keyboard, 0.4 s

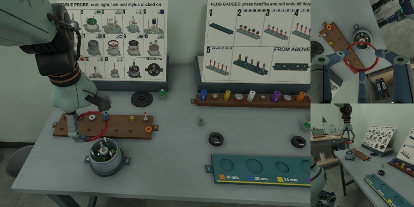R -184 397 319, -1 100 3, -88 1 -48, 74, tips 0 -46 146, 38 21 146, -40 22 146. Base. Camera 1467, -2 72 69, 100 2 0

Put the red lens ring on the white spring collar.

> d13 f68 s5 k1 x15
